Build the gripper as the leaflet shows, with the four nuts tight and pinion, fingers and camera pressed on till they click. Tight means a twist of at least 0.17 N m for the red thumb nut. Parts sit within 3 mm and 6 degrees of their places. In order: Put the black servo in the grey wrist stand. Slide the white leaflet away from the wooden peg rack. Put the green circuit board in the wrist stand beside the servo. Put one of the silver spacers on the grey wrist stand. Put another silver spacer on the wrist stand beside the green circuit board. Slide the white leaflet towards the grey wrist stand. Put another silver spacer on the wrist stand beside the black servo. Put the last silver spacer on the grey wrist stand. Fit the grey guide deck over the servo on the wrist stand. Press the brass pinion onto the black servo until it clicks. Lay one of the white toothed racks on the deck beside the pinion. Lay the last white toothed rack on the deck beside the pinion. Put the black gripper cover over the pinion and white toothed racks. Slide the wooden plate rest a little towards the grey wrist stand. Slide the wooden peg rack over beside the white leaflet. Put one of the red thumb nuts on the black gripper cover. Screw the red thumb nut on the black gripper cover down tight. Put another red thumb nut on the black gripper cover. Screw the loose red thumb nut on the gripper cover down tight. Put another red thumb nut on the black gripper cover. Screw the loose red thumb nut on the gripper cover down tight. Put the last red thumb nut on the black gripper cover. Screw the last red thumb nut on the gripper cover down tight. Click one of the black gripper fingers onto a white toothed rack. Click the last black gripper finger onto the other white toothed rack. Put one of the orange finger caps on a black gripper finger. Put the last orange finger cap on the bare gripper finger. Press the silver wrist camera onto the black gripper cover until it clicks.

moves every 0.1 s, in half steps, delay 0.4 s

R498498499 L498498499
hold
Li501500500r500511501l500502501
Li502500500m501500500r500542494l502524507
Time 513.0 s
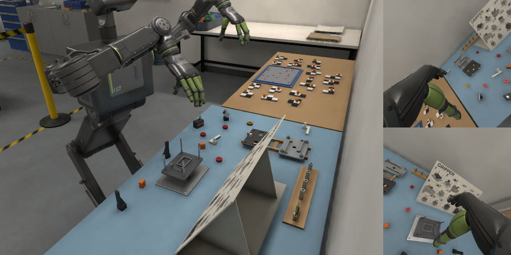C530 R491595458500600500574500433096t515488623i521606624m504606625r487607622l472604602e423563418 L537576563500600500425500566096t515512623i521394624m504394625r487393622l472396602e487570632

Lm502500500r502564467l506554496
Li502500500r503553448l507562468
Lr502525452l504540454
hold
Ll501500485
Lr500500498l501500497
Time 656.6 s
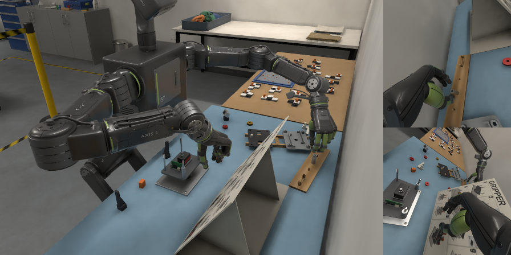C530 R509631418500600500570500572031t515524625i524570625m506569625r490540566l479539559e425582369 L607650467500600500494500600027t515475624i524432625m506432625r490460566l479461560e564592550

hold
hold
hold
hold
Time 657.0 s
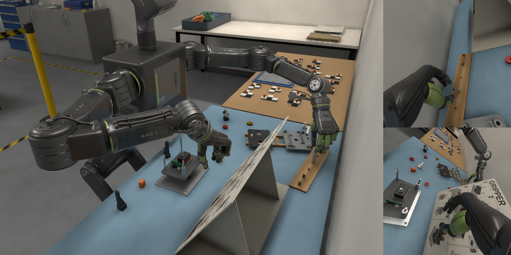C530 R509631418500600500570500572031t515524625i524570625m506569625r490540566l479539559e425582369 L608651467501600500494500600027t515475624i524432625m506432625r490460566l479461560e564593550

L498516499
L498534499
L498540499
L498534499
L497520501e500504494
Le501496496
hold
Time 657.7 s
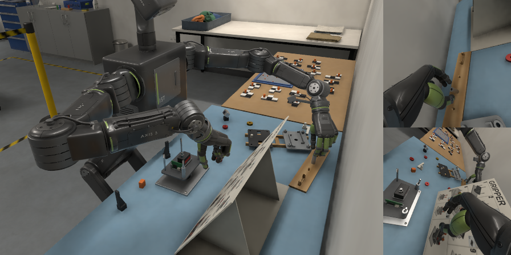C530 R509631418500600500570500572031t515524625i524570625m506569625r490540566l479539559e425582369 L608656467501600500494500600027t515475624i524432625m506432625r490460566l479461560e564596549

L497498501
Lt500495500i500504500m500505500
hold
Li500504500
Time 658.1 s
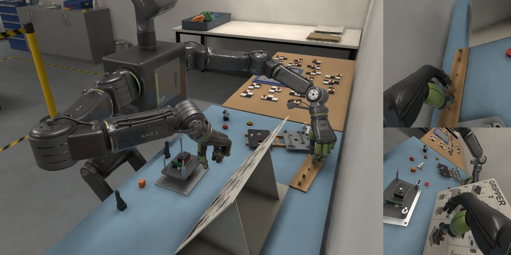C530 R509631418500600500570500572031t515524625i524570625m506569625r490540566l479539559e425582369 L608660467501600500494500600027t515475624i524432625m506432625r490460566l479461560e564596548

Lt500496500i500504500m500505500
Lt500496500i500504500m500505500
Li500504500m500505500
Lt500496500i500505500m500505500
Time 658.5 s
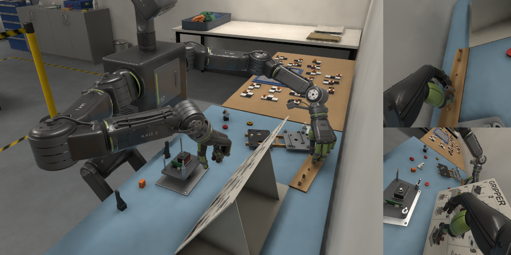C530 R509631418500600500570500572031t515524625i524570625m506569625r490540566l479539559e425582369 L608660467501600500494500600019t515470624i524436625m506436625r490460566l479461560e564596548

Lt500496500i500505500m500505500
Lt500496500i500505500m500505500
Lt500497499i499501499m500501499
Lt501492497i499502499m500503498r500500498l500499498
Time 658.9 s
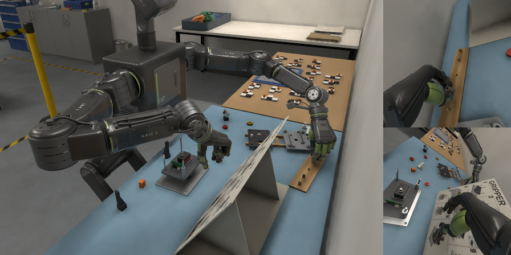C530 R509631418500600500570500572031t515524625i524570625m506569625r490540566l479539559e425582369 L608660467501600500494500600010t515466624i524441625m506442625r490460566l479461560e564596548

Lt501487495i498504498m500505497r500500497l501500497
Lt501487495i499506498
Li499508497m499507497r500500497l501499497
Lr500500497l501500497
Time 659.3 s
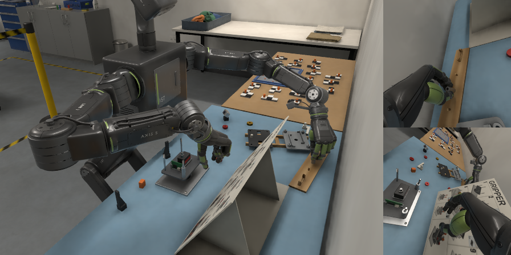C530 R509631418500600500570500572031t515524625i524570625m506569625r490540566l479539559e425582369 L608660467501600500494500600006t515465624i524442625m506444625r490460566l479461559e564596548

Lt500489497
Lr500500497l500500498
hold
Lt500488496r500499497l500499498
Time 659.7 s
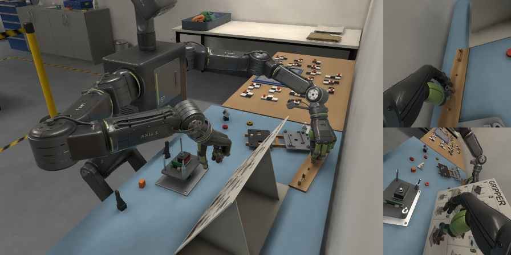C530 R509631418500600500570500572031t515524625i524570625m506569625r490540566l479539559e425582369 L608660467501600500494500600004t516463623i524443625m506445625r490460562l479460555e564596548

hold
hold
R512490510500492500500 L499482502r500499498l500499499
R524486518500484500500 L497464501
R531490522500478500500 L493450502
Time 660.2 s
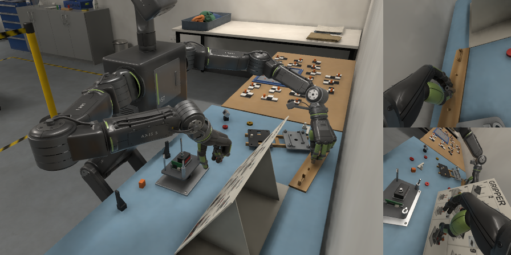C530 R509631418500600500570500572031t515524625i524570625m506569625r490540566l479539559e425582369 L608660467501600500494500600004t516463624i524443625m506445625r490460558l479460552e564596548

R533498523500478500500e555492498 L482446503500504500500r499498499l500499499
R526502519501482498500e546492502 L460444502500510500500
R517506514499488497500 L434446502500514500500
R508504509498494499500 L413454504500522500500
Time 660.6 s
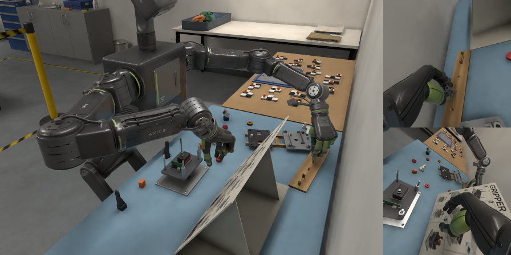C530 R513629421500600501562500579031t515524625i524570625m506569625r490540566l479539559e433581368 L607653466501600500494500600004t515463624i524443625m506445625r490459556l478459551e564593550

R503500505 L403456503498528499500
Re504500501 L401466502499532502500e497484522
R500500500 L399472502499536502500e497488516
L397476501499536502500e498490508
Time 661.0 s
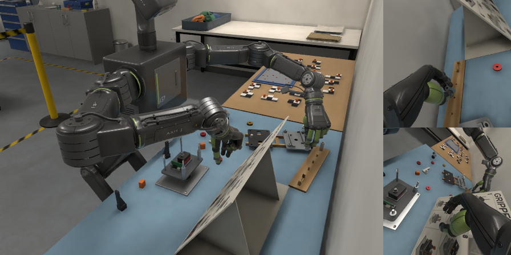C530 R518630424500600500554500584031t515524625i524570625m506569625r490540566l479539559e440580369 L595642467501600500505500600004t515463624i524443625m506445625r490457556l478458551e563587557

L397478501499534502500
L396482503499534502500
L397478501499532502500
L396484503499530502500e502494492
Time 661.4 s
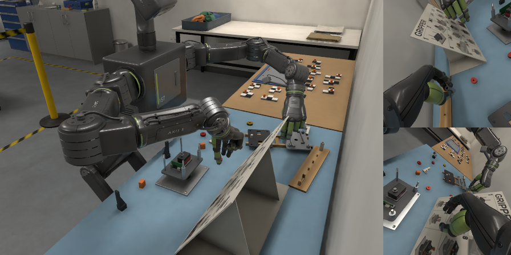C530 R518630424501600500554500584031t515524625i524570625m506569625r490540566l479539559e440580369 L573636466501600498530501595004t515463624i524443625m506445625r490457556l478458551e562584561

L396484503499530502500e503490484
L397486501499530502500e504490480
L394488502499530502500e504494468
L394482502499532502500e505494464
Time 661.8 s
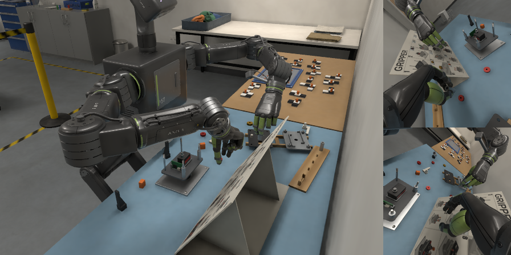C530 R518630424500600500554500584031t515524625i524570625m506569625r490540566l479539559e440579369 L550632466500600498552502585004t515463624i524443625m506445625r490457556l478458551e563583561

L396486503499534502500e505494458
L397488501499534502500t499489496e504496447
L397490501499534502500e502492440
L398492504499532502500
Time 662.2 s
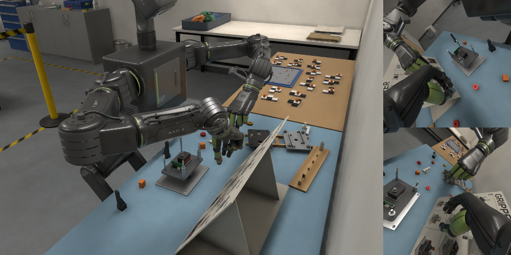C530 R518630424501600500554500584031t515524625i524570625m506569625r490540566l479539559e441579369 L527629466499600498571502571004t515463624i524443625m506445625r490457556l478458551e563581554

L403494503499528502500
L415496503499520502500
R499498504 L430500503499514502500
L444502503499510502500
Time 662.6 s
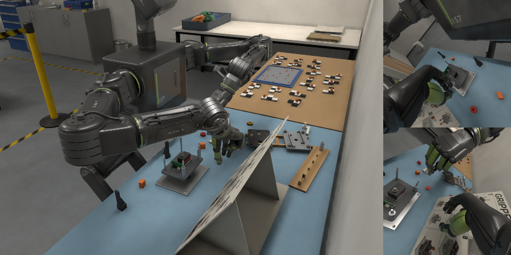C530 R518630424500600500554500584031t515524625i524570625m506569625r490540566l479539559e441579369 L504627466498600498586503550004t515463624i524443625m506445625r490457556l478458551e564579541

L457506503500506500500
L474510504e496496480
L487512502e499498491
L495510503497502501500e497502495
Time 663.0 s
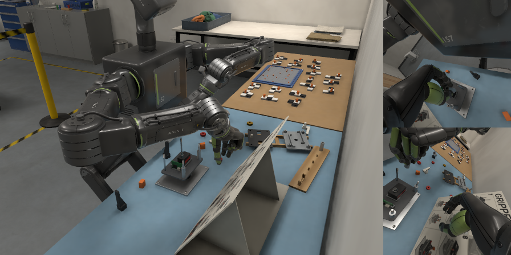C530 R518630424501600500554500584031t515524625i524570625m506569625r490540566l479539559e441579369 L488627465497600498592504539004t515463624i524443625m506445625r490457556l478458551e562578529

L497506503e500504500
L499502504500500500500e499504497
hold
hold
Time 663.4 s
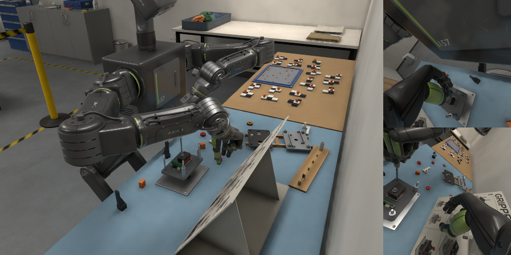C530 R518630424501600500554500584031t515524625i524570625m506569625r490540566l479539559e441579369 L484630465497600498593504538004t515463624i524443625m506445625r490457556l478458551e562578526

hold
hold
hold
hold
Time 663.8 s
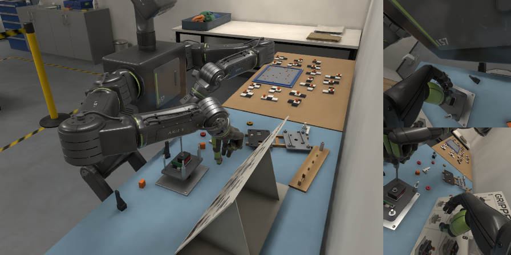C530 R518630424501600500554500584031t515524625i524570625m506569625r490540566l479539559e441579369 L484630466497600498593504538004t515463624i524443625m506445625r490457556l478458551e562578526

L501502503499500497500
L502506501499500496500
L500506500
L499504502
L499504504
L499504504
hold
